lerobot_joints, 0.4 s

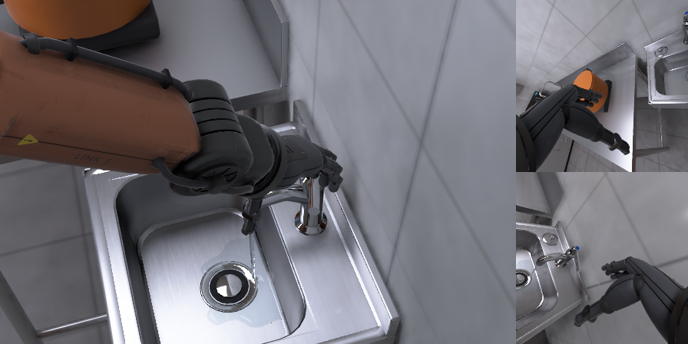R joints 14 34 -21 93 12 9 -25, 542 -441 1133, -1 0 -100, 95 -32 -1, 81, tips 13 -10 103, 18 89 104, 3 90 105, -11 90 102. L joints -44 32 -20 111 -62 25 77, 496 -1 1219, 0 0 -100, -100 0 0, 81, tips 13 10 103, 18 -89 104, 3 -89 105, -11 -90 102. Torso joints 305. Camera 150 -639 1732, 54 31 -78, 48 -88 -2
{"right_j1.pos": 13.6, "right_j2.pos": 33.5, "right_j3.pos": -20.7, "right_j4.pos": 93.4, "right_j5.pos": 12.3, "right_j6.pos": 8.9, "right_j7.pos": -25.2, "right_grip.pos": 100, "right_thumb_x.pos": 12.5, "right_thumb_y.pos": -10.3, "right_thumb_z.pos": 103.3, "right_index_x.pos": 17.7, "right_index_y.pos": 89.0, "right_index_z.pos": 104.3, "right_middle_x.pos": 3.3, "right_middle_y.pos": 89.6, "right_middle_z.pos": 105.3, "right_ring_x.pos": -10.5, "right_ring_y.pos": 89.9, "right_ring_z.pos": 102.2, "left_j1.pos": -43.6, "left_j2.pos": 31.5, "left_j3.pos": -19.5, "left_j4.pos": 111.0, "left_j5.pos": -62.1, "left_j6.pos": 25.2, "left_j7.pos": 76.7, "left_grip.pos": 100, "left_thumb_x.pos": 12.6, "left_thumb_y.pos": 10.3, "left_thumb_z.pos": 103.3, "left_index_x.pos": 17.8, "left_index_y.pos": -89.0, "left_index_z.pos": 104.3, "left_middle_x.pos": 3.4, "left_middle_y.pos": -89.5, "left_middle_z.pos": 105.3, "left_ring_x.pos": -10.6, "left_ring_y.pos": -90.1, "left_ring_z.pos": 102.1, "t1.pos": 305.0}

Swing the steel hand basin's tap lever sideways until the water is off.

{"right_j1.pos": 4.5, "right_j2.pos": 54.7, "right_j3.pos": -35.1, "right_j4.pos": 78.6, "right_j5.pos": 20.6, "right_j6.pos": 7.2, "right_j7.pos": -7.9, "right_grip.pos": 100, "right_thumb_x.pos": 12.5, "right_thumb_y.pos": -10.2, "right_thumb_z.pos": 103.3, "right_index_x.pos": 17.8, "right_index_y.pos": 89.0, "right_index_z.pos": 104.3, "right_middle_x.pos": 3.3, "right_middle_y.pos": 89.6, "right_middle_z.pos": 105.3, "right_ring_x.pos": -10.6, "right_ring_y.pos": 89.9, "right_ring_z.pos": 102.2, "left_j1.pos": -43.6, "left_j2.pos": 31.5, "left_j3.pos": -19.5, "left_j4.pos": 111.0, "left_j5.pos": -62.1, "left_j6.pos": 25.2, "left_j7.pos": 76.7, "left_grip.pos": 100, "left_thumb_x.pos": 12.6, "left_thumb_y.pos": 10.3, "left_thumb_z.pos": 103.3, "left_index_x.pos": 17.8, "left_index_y.pos": -89.0, "left_index_z.pos": 104.3, "left_middle_x.pos": 3.4, "left_middle_y.pos": -89.5, "left_middle_z.pos": 105.3, "left_ring_x.pos": -10.6, "left_ring_y.pos": -90.1, "left_ring_z.pos": 102.1, "t1.pos": 305.0}
